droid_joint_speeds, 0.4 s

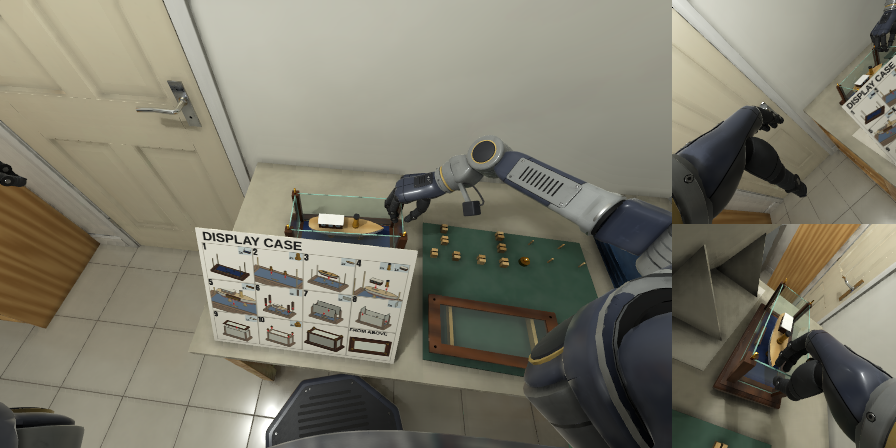R joints 63 71 -102 78 114 -55 -69, 484 -230 949, -1 8 -100, 32 94 7, 13, tips 15 33 124, 24 61 126, 6 61 125, -10 41 63, -21 39 58. L joints 93 68 -43 101 99 -95 -26, 382 406 1232, 18 -11 -98, -85 49 -21, 96, tips 15 12 123, 21 -106 124, 4 -106 125, -13 -107 122, -28 -104 102. Torso joints 690. Base. Head -9 56. Camera 103 -10 1539, 54 -8 -83, -15 -99 0

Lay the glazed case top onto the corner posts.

[0.02, 0.12, 0.03, 0.09, 0.07, -0.03, 0.08, 0.86, 0.000, 0.000, 0.000, 0.000, 0.000, 0.000, 0.000, 0.000, 0.000, 0.000, -0.003, 0.004, -0.001, 0.001, 0.003, 0.00, -0.01, 0.00, 0.00, 0.00, 0.00, 0.00, 0.00, 0.000, 0.000, 0.000, 0.000, 0.000, 0.000, 0.000, 0.000, 0.000, 0.000, 0.000, 0.000, 0.000, 0.000, 0.000, 0.002, 0.000, 0.000, 0.000, 0.00, 0.00]
